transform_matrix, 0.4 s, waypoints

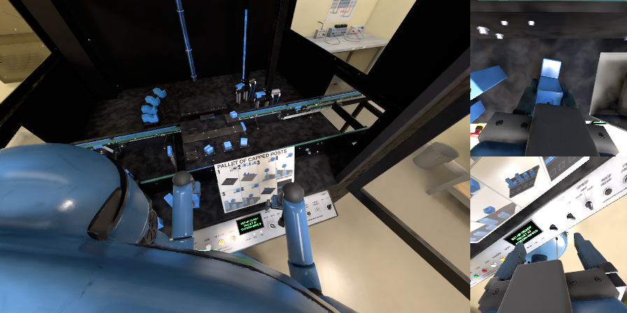R 407 -67 135, 8 3 -100, 26 -97 0, 94. L 345 363 83, 16 8 -98, 47 -89 0, 42. Base. Head 22 53. Camera 99 28 876, 56 22 -80, 37 -93 0
right matrix: 0.962 0.259 0.083 0.407 0.258 -0.966 0.025 -0.067 0.086 -0.003 -0.996 0.135; gripper: 0.094
left matrix: 0.871 0.465 0.157 0.345 0.458 -0.885 0.081 0.363 0.177 0.001 -0.984 0.083; gripper: 0.042
base: 0.000 0.000 0.000
head: 0.382 0.923

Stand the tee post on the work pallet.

right matrix: 0.962 0.259 0.083 0.406 0.258 -0.966 0.025 -0.067 0.086 -0.003 -0.996 0.135
left matrix: 0.942 0.170 0.288 0.364 0.164 -0.985 0.047 0.349 0.292 0.003 -0.956 0.197; gripper: 0.032
